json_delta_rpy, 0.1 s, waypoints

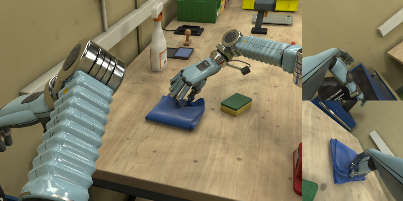R 470 -589 27, 15 -14 -98, 71 71 0, 4, tips 17 82 124, 24 102 125, 6 104 126, -11 105 122, -28 107 106. L 618 -15 228, 0 0 -100, -100 0 0, 108, tips 16 -23 126, 25 -155 127, 6 -155 127, -11 -156 122, -28 -156 103. Camera 234 366 605, 31 -81 -50, -94 -34 -4

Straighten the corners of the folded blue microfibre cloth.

{"right": {"position": {"x": 1.9, "y": 2.1, "z": 0.2}, "grip": 0.00, "thumb": {"thumb_x": 1.0, "thumb_y": 6.3, "thumb_z": -3.8}, "index": {"index_x": -0.4, "index_y": -6.8, "index_z": -0.7}, "middle": {"middle_x": 0.0, "middle_y": -3.3, "middle_z": 0.1}, "ring": {"ring_x": 0.0, "ring_y": -2.9, "ring_z": 0.1}, "little": {"little_x": 0.0, "little_y": -2.9, "little_z": 0.0}}, "left": {"position": {"x": 0.4, "y": -0.4, "z": 0.1}}}
